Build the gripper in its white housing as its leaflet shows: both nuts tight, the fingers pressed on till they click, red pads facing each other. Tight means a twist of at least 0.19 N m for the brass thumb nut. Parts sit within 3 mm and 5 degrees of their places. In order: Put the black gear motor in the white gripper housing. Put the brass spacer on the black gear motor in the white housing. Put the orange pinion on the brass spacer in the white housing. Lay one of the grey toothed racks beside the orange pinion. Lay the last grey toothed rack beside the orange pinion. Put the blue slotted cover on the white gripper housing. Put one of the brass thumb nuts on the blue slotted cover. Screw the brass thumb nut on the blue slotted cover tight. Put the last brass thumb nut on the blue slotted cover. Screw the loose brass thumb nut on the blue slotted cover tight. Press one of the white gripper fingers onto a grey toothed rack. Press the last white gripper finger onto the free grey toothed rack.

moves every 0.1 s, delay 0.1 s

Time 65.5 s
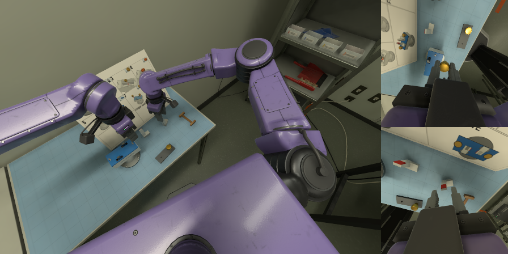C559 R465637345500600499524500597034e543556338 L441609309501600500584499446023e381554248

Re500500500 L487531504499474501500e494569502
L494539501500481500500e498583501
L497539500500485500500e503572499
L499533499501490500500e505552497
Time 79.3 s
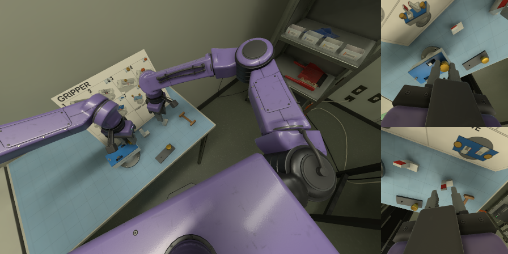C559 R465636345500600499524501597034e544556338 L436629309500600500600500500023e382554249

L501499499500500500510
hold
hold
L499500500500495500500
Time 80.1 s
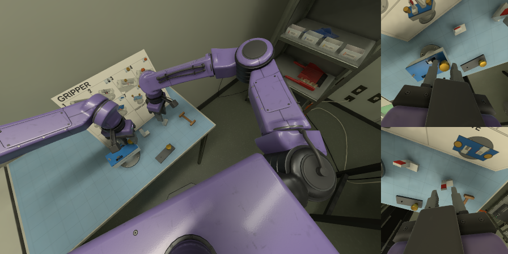C559 R465636345500600499524500597034e543556338 L436629309500600500597500524033e382554249

L499500500500432499500
L499500500500429499500e497513499
L500500500500428500500
L500500500500428500500
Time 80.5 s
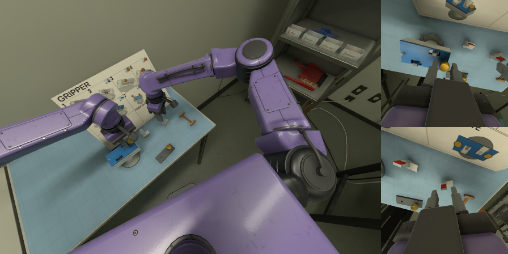C559 R465637345500600499524500597034e543556338 L436629308501600500552499585033e381558249

L500500500500428500500
L500500500500428500500
L500500500500428500500
L500500500500428500500e497514498
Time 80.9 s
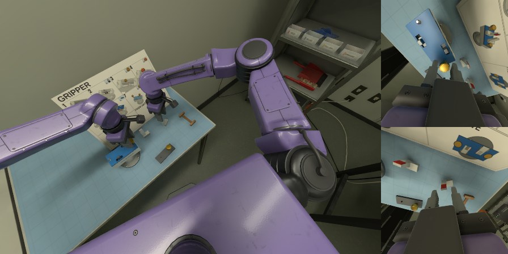C559 R465637345500600499524500597034e543556338 L437629308500600500474500597033e380561249

L501500500500429500500
L501500500500429500500
L501500500500429501500
L500500500500428501500
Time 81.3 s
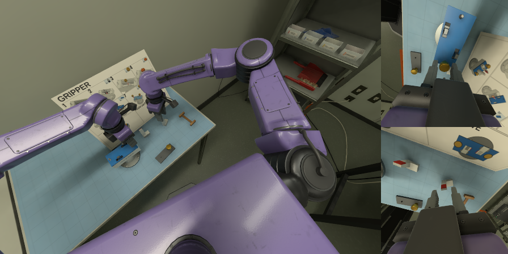C559 R465637345500600499524500597034e543556338 L438629309500600500412500548033e380565248

L500500500500428501500e498516500
L500501499500428500500
L500500500500428500500
L500500500500428500500
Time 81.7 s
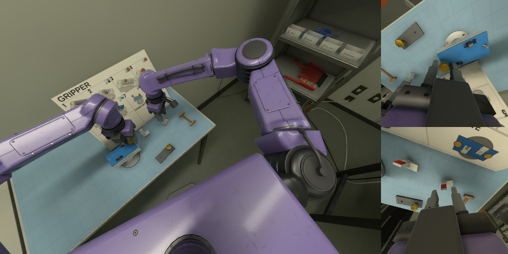C559 R465637345500600499524500597034e543556338 L438629310499600500405499469033e380570248

L500500500500428500500
L500500500500428500500
L500500500500429500500
L500500500500429500500e502518500
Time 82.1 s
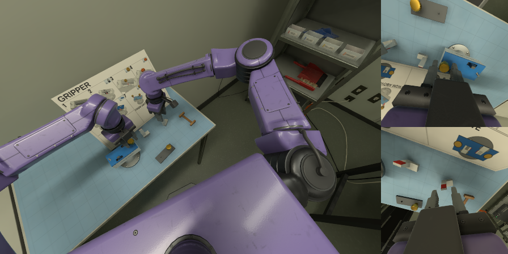C559 R465637345500600499524501597034e543556338 L437629310500600499457499410033e380575248

L500500500500429500500
L500501499500440500500
L500500500500462500500
hold
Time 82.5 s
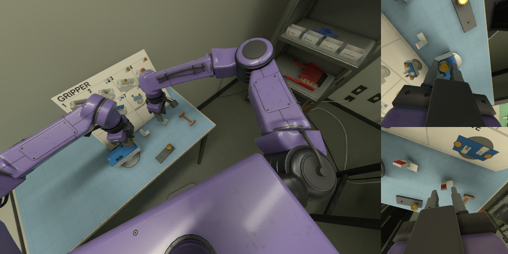C559 R465636345500600499524500597034e543556338 L437629310500600499525499403033e380580247

L500500500500495500500
hold
hold
L500500500500500500467
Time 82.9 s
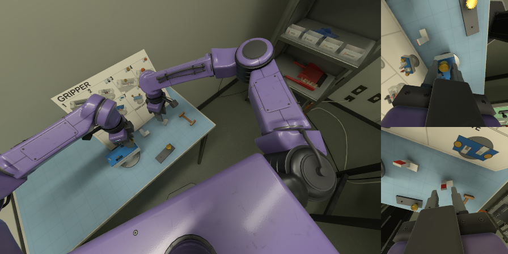C559 R465636345500600499524500597034e543556338 L436629310500600499529499404033e380580247

hold
hold
hold
L500500499500504500500
L500500499500523500500
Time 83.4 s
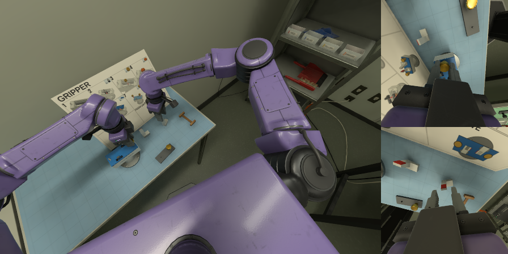C559 R465636345500600499524500597034e543556338 L436629310500600500529499404023e380580247

L500499500500546500500
L500499500500563501500
L500499500500571501500
L500499499500572501500
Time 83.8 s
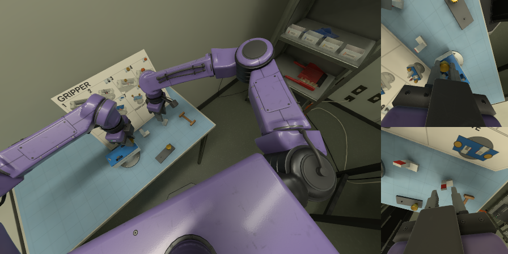C559 R465636345500600499524500597034e544556338 L437629310500600499481499402023e380576248

L500499499500573500500e499485500
L500499499500573500500
L500499499500573500500
L500499499500573500500
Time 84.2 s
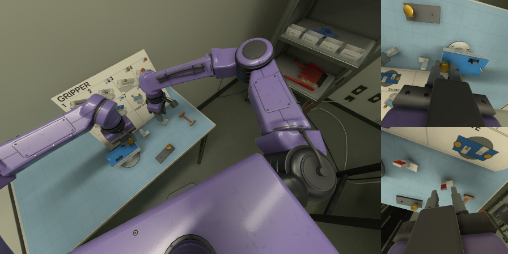C559 R465637345500600499524501597034e543556338 L438629310500600500415499447023e379571248

L500499499500573500500
L500499499500573500500e501487501
L500499499500573500500
L500499499500573500500
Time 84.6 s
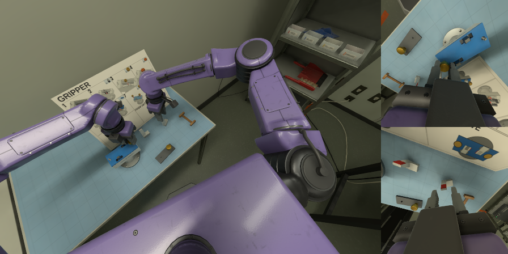C559 R465637345500600499524501597034e543556338 L438629309500600500404499527023e380566248

L500499499500573500500
L500499499500573500500
L500499499500573500500e501489500
L500499499500573500500
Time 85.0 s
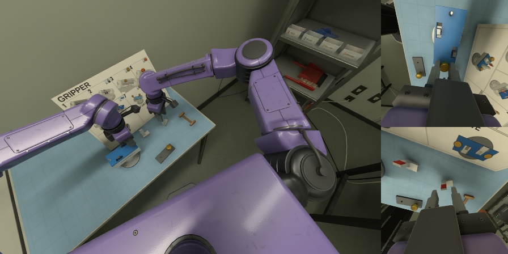C559 R465637345500600499524501597034e543556338 L437629308500600501454499589023e380562249

L500499499500573500500
L500499499500574500500
L500499499500574500500
L500499499500573500500e502491500
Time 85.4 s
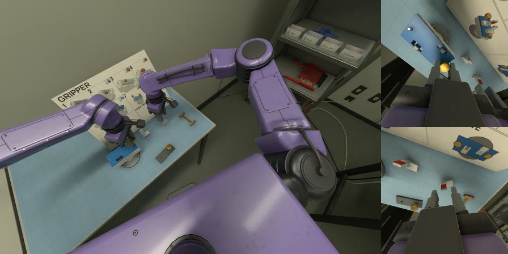C559 R465637345500600499524501597034e543556338 L437630308500600500534499594023e381558249

L500499499500573500500
L500499499500573500500
L500499499500570500500
L500499499500550500500
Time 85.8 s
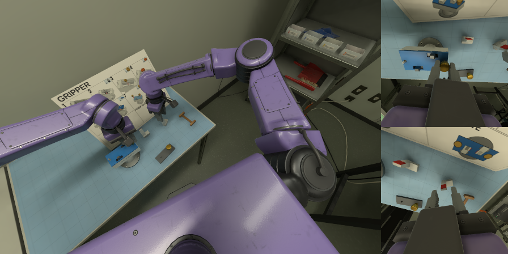C559 R465637345500600499524501597034e543556338 L436629309501600500592499538023e382555249

L500499499500528500500
hold
hold
hold
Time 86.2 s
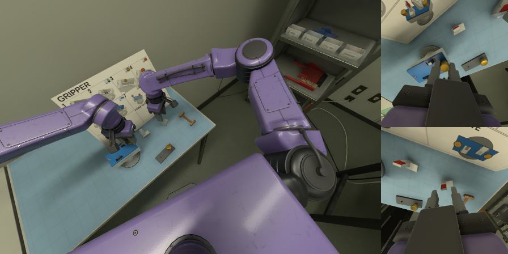C559 R465637345500600499524501597034e543556338 L436629309501600500600499505023e382553249

hold
L500499499500500500514
L500499499500500500509
hold
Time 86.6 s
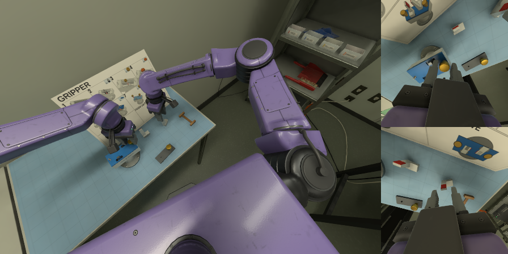C559 R465637345500600499524500597034e543556338 L436629309501600500600499505037e382553249

hold
hold
hold
hold
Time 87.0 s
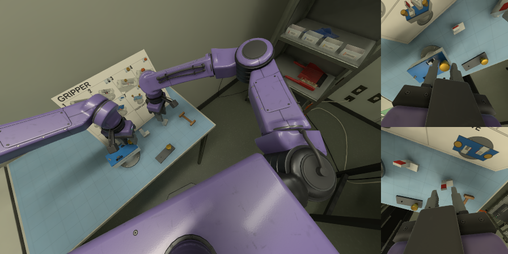C559 R465637345500600499524500597034e543556338 L436629309501600500600499505032e382553249

hold
L500500500500495500500
L500500500500488500500
L500500500500473500500
L500500500500455500500
L500500500500440500500e497510499
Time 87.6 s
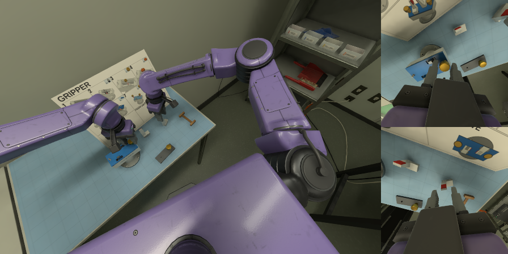C559 R465637345500600499524500597034e543556338 L436629309501600500598499522032e382554249

L500500500500432500500
L500501500500429500500
L500500500500428500500
L500500500500428500500e497513499
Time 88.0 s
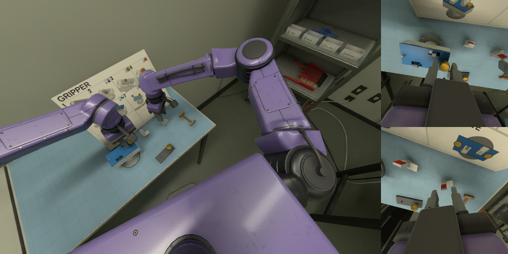C559 R465636345500600499524500597034e543556338 L436629308500600500557500582032e381557249

L500499500501428500500
L500500500501428500500
L500500500500428500500
L501500500500429500500
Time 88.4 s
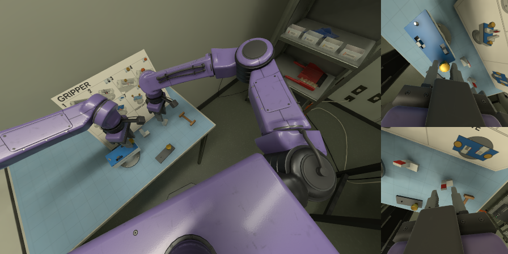C559 R465636345500600499524500597034e543556338 L437629308500600501479499598032e380561248

L500501500500429500500
L501500500500429500500e498515499
L500501500500428500500
L501500500500428500500
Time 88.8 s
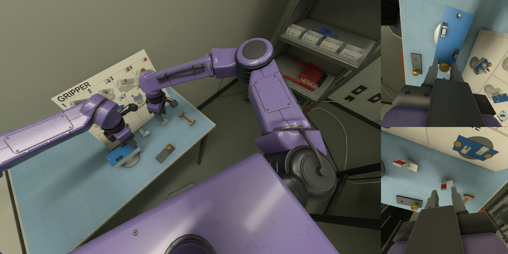C559 R465636345500600499524501597034e543556338 L438629309500600501415499553032e380566248

L500500500500428500500
L500500500500428500500
L500500500500428500500
L500500500500428500500e500517499
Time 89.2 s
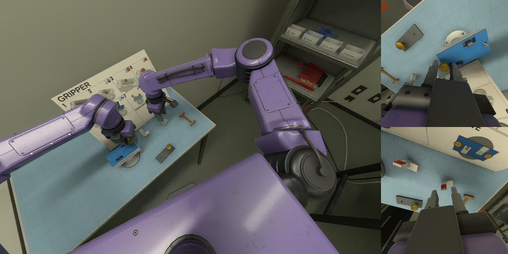C559 R465637345500600499524500597034e543556338 L438629310500600500403500474032e379570248

L500500500500428500500
L500500500500428500500
L500500500500429500500
L500500500500429500500
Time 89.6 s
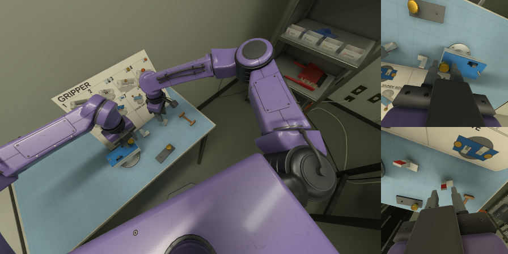C559 R465637345500600499524500597034e543556338 L437629310500600500453500412032e380575248

L500500500500429500500
L500500500499440500500
L500500500499462500500
hold
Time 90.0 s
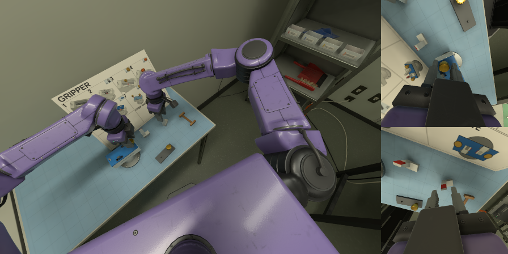C559 R465637345500600499524500597034e543556338 L437629311500600500525499403032e380580248

L500500500500495500500
hold
hold
hold
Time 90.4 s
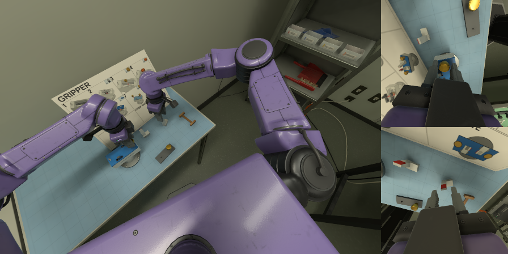C559 R465637345500600499524500597034e543556338 L436629310500600499534499406032e380580248

L500500500500500500467
hold
hold
hold
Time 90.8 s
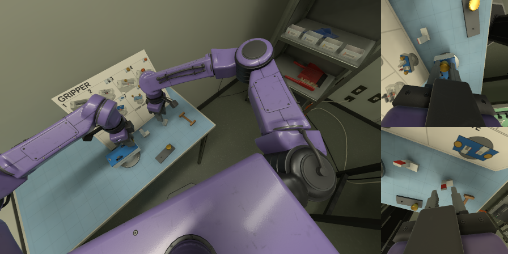C559 R465637345500600499524500597034e543556338 L436630310500600499534499406023e380580248

L500500500500504500500
L500499500500523500500e500496501
L500499500500546500500
L500499500500563500500
L500499500500571500500
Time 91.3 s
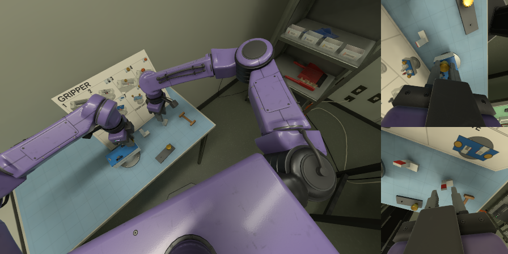C559 R465637345500600499524500597034e543556338 L437629311500600499505499400023e380577248

L500499500500572500500
L500499500500573500500e498486499
L500499500501573500500
L500499499501573500500
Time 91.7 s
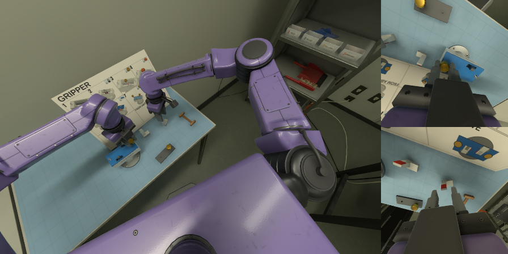C559 R465637345500600499524500597034e543556338 L438630310500600499431499427023e380572248

L500500499501573500500
L500500499501573500500
L500499499500573500500
L500499499500573500500e502488502
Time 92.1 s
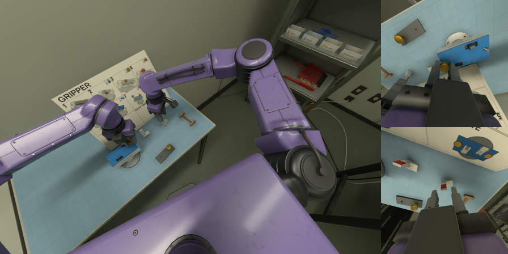C559 R465637345500600499524501597034e543556338 L438630309499600500400499501023e380567248

L500499500500573500500
L500499500500573500500
L500499500500573500500
L500499500500573500500
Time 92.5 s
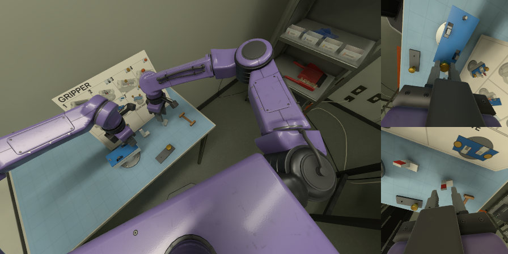C559 R465637345500600499524500597034e543556338 L438630309500600501433499574023e380564249

L500499500500573500500
L500499500500573500500e502491501
L500499500500574500500
L500499500500574500500
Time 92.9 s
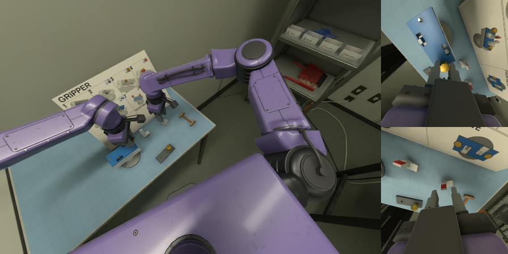C559 R465637345500600499524500597034e543556338 L437630308501600501509499600023e381560249

L500499500500573500500
L500499499500573500500
L500499499500573500500
L500499499500570500500
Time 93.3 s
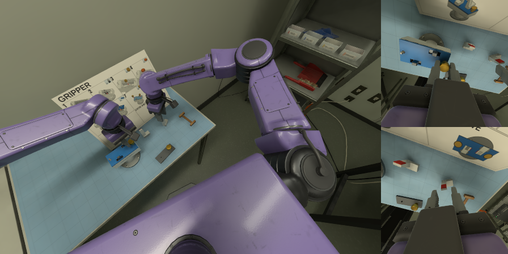C559 R465637345500600499524500597034e543556338 L436630309501600500580499561023e382556249

L500499499500550500500
L500499499500528500500
hold
hold
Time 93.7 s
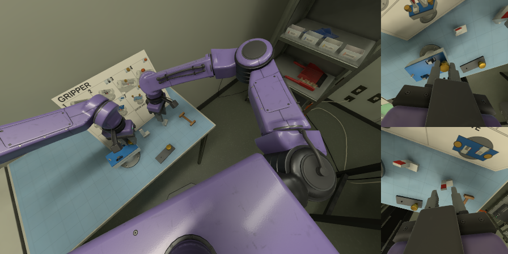C559 R465637345500600499524501597034e543556338 L436630309501600500599499511023e382554249

hold
hold
L500499499500500500515
L500499499500500500509
hold
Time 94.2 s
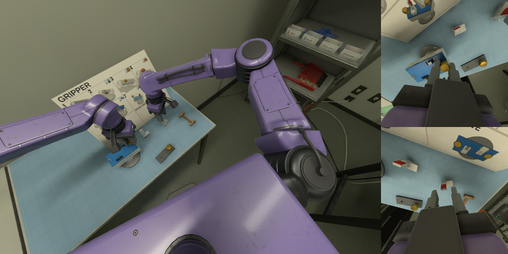C559 R465637345500600499524501597034e543556338 L436630309501600500600499510034e382553249

hold
L500500501500496500500
L500500501500488500500e498506499
L500500500500473500500
